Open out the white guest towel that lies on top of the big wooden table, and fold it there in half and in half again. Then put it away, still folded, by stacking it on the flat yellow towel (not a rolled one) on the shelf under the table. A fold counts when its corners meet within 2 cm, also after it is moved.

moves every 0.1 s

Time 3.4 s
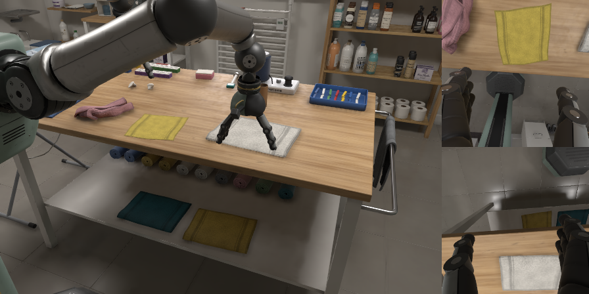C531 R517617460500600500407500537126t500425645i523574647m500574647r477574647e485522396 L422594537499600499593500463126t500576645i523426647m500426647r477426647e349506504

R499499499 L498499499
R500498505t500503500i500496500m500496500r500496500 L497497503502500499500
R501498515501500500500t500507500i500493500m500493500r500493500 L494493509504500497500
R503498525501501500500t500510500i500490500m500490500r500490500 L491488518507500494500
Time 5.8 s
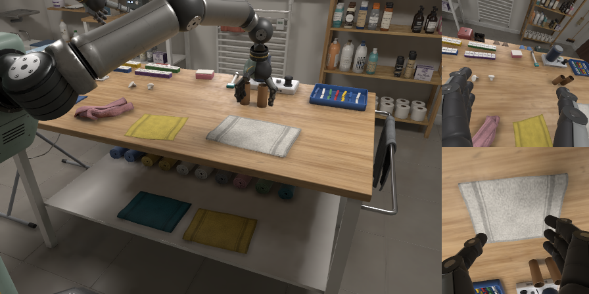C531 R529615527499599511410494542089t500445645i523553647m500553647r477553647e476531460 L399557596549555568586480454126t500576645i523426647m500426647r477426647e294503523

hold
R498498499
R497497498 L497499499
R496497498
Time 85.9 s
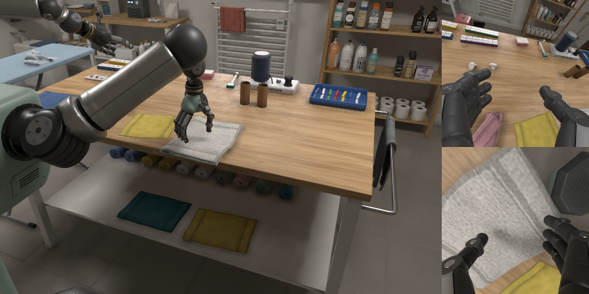C531 R476640513499600498414499449087t500447645i523552647m500552647r477552647e479548443 L398588597549555568587480454076t500548645i523454647m500454647r477454647e293534523

R497497471500538499500e508497474
R498497471500538499500e506497475
R498497471500538499500e504495475
R498497472500537499500e501493476
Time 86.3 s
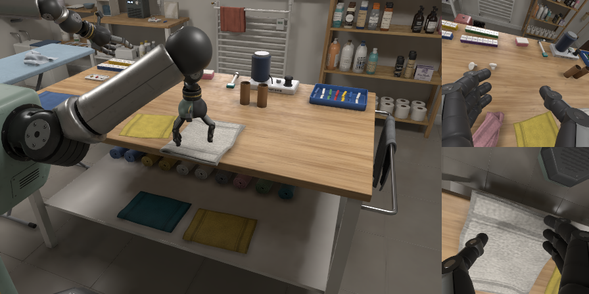C531 R476639501500600500400500505087t500447645i523552647m500552647r477552647e482547431 L398588597549555568587480454076t500548645i523454647m500454647r477454647e293534523

R497497476500532500500e502496480
R497498481500525500500e502499485
R498499488500516499500e500498492
R499499495e499498499
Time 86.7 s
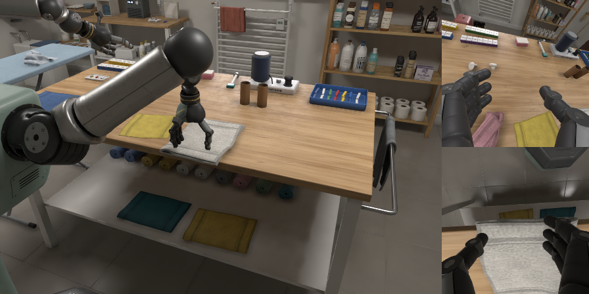C531 R475639494500600500407500536087t500447645i523552647m500552647r477552647e483546422 L398588597549555568587480454076t500548645i523454647m500454647r477454647e293534523

R499499498500501500500e499499502
hold
hold
R499497500500500500500 L499497499
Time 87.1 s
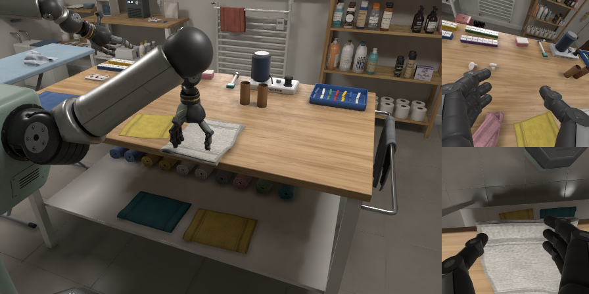C531 R475639494500600500407500536087t500447645i523552647m500552647r477552647e482546422 L398588597549555568587480454076t500548645i523454647m500454647r477454647e293534523

R499493500e499494504 L499493499e501495501
R499486500e500487503 L498487499e501488501
R499480499e500481503 L498480499e501482501
R499476498e499478502 L498476499e502480501
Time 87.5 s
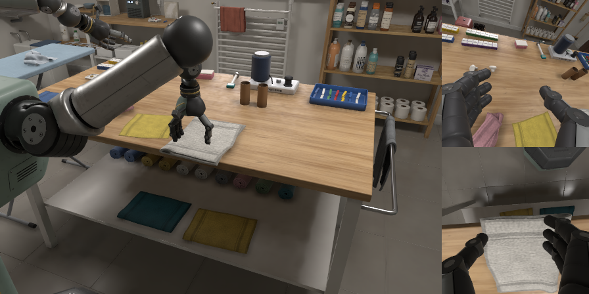C531 R476632494500600500407500537087t500447645i523552647m500552647r477552647e482540422 L398582597549555568587480454076t500548645i523454647m500454647r477454647e293529523

R498473499e498476502 L499473499e502479500
R498475500e499478503 L499475499e502480500
R499478500e499480503 L499478499e502481501
R499481499e500481503 L499481499e502482501
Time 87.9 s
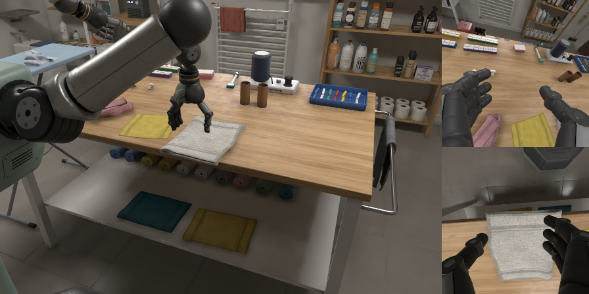C531 R475622494500600500407500537087t500447645i523552647m500552647r477552647e482531422 L398571597548555568587480454076t500548645i523454647m500454647r477454647e293519522

R499480499e500480503 L499480499e502481501
R499480499e500479503 L498479499e501481502
R499479499e500479503 L498479499e501481502
R499478499e499479503 L499478499e502480501
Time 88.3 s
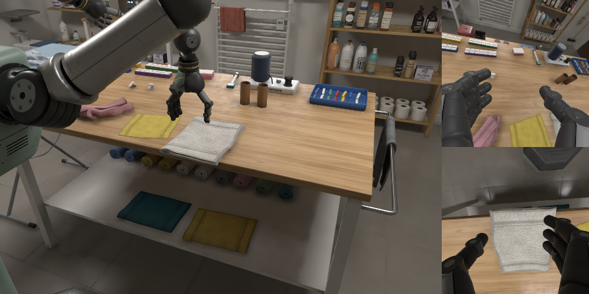C531 R475613494500600500407500536087t500447645i523552647m500552647r477552647e482522422 L398562597549555568587480454076t500548645i523454647m500454647r477454647e293510523

R499478499e499479503 L499479499e502481501
R499479499e500480504 L499480499e502481501
R498483500e501482504 L498483499e502482502
R498489500e501486505 L498489499e502486503
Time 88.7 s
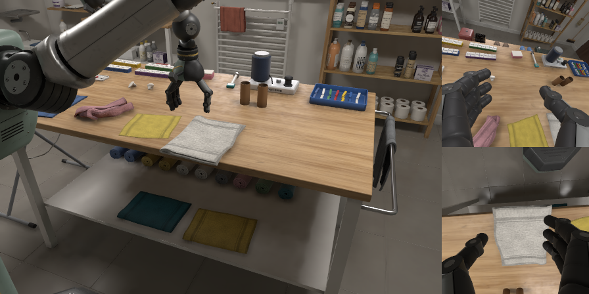C531 R475605494500600500407500536087t500447645i523552647m500552647r477552647e482513422 L398554597549555568587480454076t500548645i523454647m500454647r477454647e293501523

hold
hold
hold
hold
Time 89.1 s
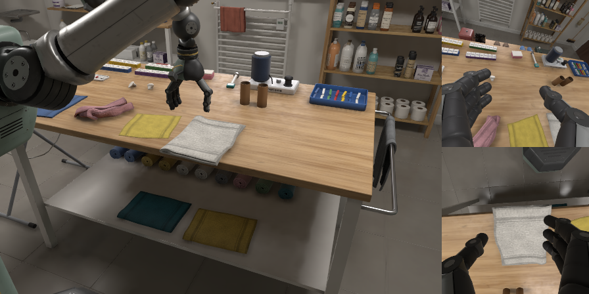C531 R475605494500600500407500536087t500447645i523552647m500552647r477552647e482512422 L398555597549555568587480454076t500548645i523454647m500454647r477454647e293500523

hold
hold
R500499498500501500500
R503499498501502500500
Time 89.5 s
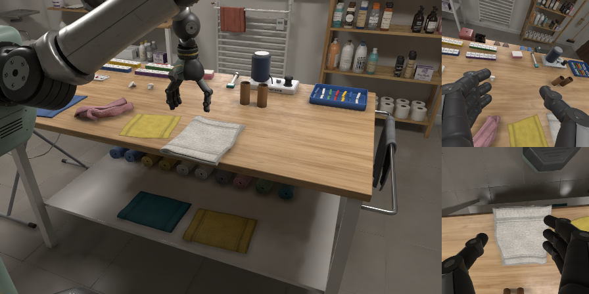C531 R476605494500600500407500537087t500447645i523552647m500552647r477552647e483512422 L398554597549555568587480454076t500548645i523454647m500454647r477454647e293500523

R506499497502504499500
R508499495502507499500e501500492
R510499493503509499500e500499491
R513500492504511499500e501501487
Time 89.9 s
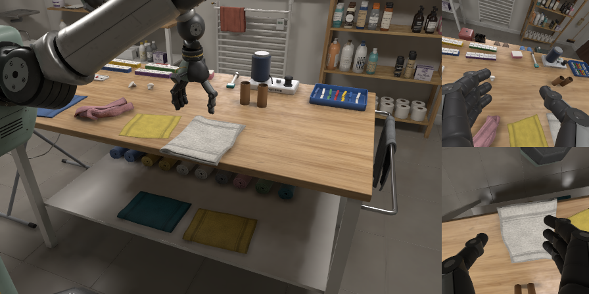C531 R480605492501600504412499548087t500447645i523552647m500552647r477552647e483512418 L398554597549555568587480454076t500548645i523454647m500454647r477454647e293500523

R515501491504513499500e503504485
R516503490505514499500e503506483
R516504490506516500500e504508480 L499499500
R516505489506518501500e504510479
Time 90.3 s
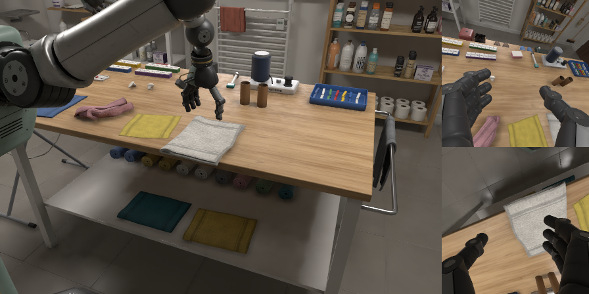C531 R488607488503599512426495567087t500447645i523552647m500552647r477552647e485515409 L398554597549555568587480454076t500548645i523454647m500454647r477454647e293500523

R516507489507520501500e504513478
R514510489507520502500e504515477
R511513490508521503500e504518477
R508515492508522504500e505521478
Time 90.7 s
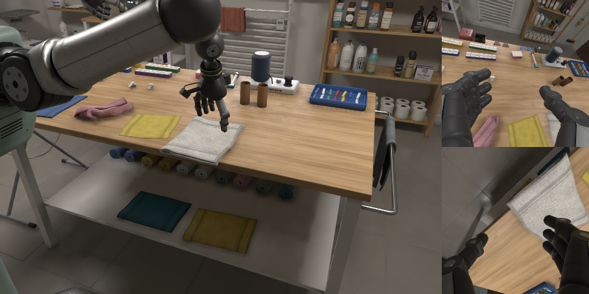C531 R495612484504598522451483585087t500447645i523552647m500552647r477552647e487522397 L398554597549555568587480454076t500548645i523454647m500454647r477454647e293500523

R505517494508522505500e505524480
R503516493507520505500e503522482
R502514491504517505500e503522484
R501512489502515505500e502520487
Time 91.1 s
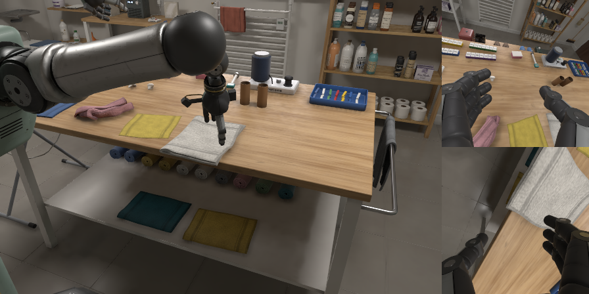C531 R497620481503596529479472594087t500447645i523552647m500552647r477552647e488533388 L398554597549555568587480454076t500548645i523454647m500454647r477454647e293500523

R499513489502514505500e501519489
R495514492501513505500e503523492
R492515495501512505500e504526495
R490516497501512506500e503525498
